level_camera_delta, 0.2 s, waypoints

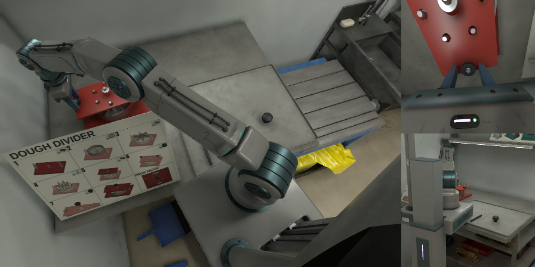R -453 696 466, 0 100 0, 26 0 -97, 46. Base. Camera 809, 2 90 43, 100 -2 0

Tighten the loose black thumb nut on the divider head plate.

R500499500500445500500 B500500500
